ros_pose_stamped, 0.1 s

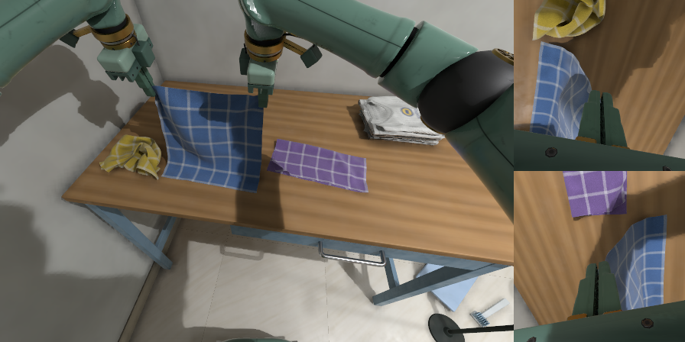R 612 -16 1020, 25 -1 -97, -96 15 -25, 2. L 651 256 1025, 26 -1 -97, 96 -15 26, 2. Base. Head 0 50. Camera 179 0 1284, 64 0 -77, 0 -100 0
right_pose: {position: {x: 0.6118, y: -0.0158, z: 1.0200}, orientation: {x: -0.648, y: 0.751, z: -0.087, w: 0.094}}
right_gripper: {position: 0.0018}
left_pose: {position: {x: 0.6511, y: 0.2557, z: 1.0252}, orientation: {x: 0.752, y: 0.646, z: 0.096, w: 0.087}}
left_gripper: {position: 0.0017}
base: {forward: 0.0000, left: 0.0000, turn_left: 0.000}
head: {pan: -0.001, tilt: 0.874}

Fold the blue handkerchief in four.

right_pose: {position: {x: 0.6255, y: -0.0177, z: 1.0153}, orientation: {x: -0.648, y: 0.751, z: -0.089, w: 0.096}}
right_gripper: {position: 0.0000}
left_pose: {position: {x: 0.6648, y: 0.2538, z: 1.0205}, orientation: {x: 0.753, y: 0.645, z: 0.098, w: 0.088}}
left_gripper: {position: 0.0000}
base: {forward: -0.0001, left: 0.0000, turn_left: 0.000}
